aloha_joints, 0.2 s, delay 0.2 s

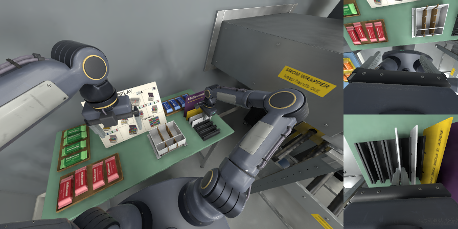R joints 48 36 43 92 -49 65 -89, 473 -375 923, 0 1 -100, 98 19 0, 2. L joints -37 5 8 92 -15 97 45, 300 81 1211, 0 0 -100, 0 -100 0, 110. Torso joints 522. Base. Camera 47 -23 1533, 64 -18 -75, -27 -96 0
[-0.653, 0.079, 0.139, 1.614, -0.256, 1.700, 0.792, 1.00, 0.834, 0.635, 0.749, 1.601, -0.853, 1.139, -1.557, 0.02, 0.522, 0.000, 0.000, 0.000]

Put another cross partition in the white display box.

[-0.653, 0.079, 0.139, 1.615, -0.256, 1.700, 0.792, 1.00, 0.827, 0.561, 0.785, 1.560, -0.783, 1.228, -1.599, 0.00, 0.522, 0.000, 0.000, 0.000]
